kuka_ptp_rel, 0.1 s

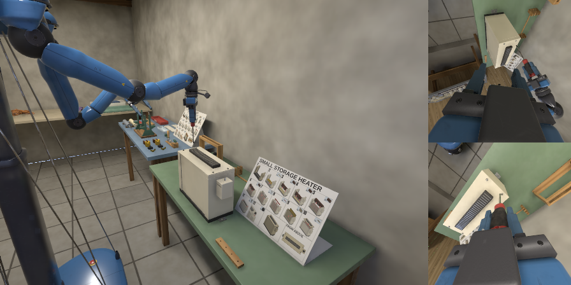R joints -15 54 51 0 -104 -131, 698 -55 429, 3 1 -100, 57 82 2, 33. L joints 7 4 130 40 -105 93, 487 129 464, 41 -57 -71, 86 -1 51, 58. Torso joints 844. Base. Camera 178 -1164 708, 48 81 -32, 86 -51 0

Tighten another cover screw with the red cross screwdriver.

R: PTP_REL {A1 0.17, A2 0.60, A3 -1.82, A4 0.08, A5 1.38, A6 -7.00}
R: GRIP(0.2)
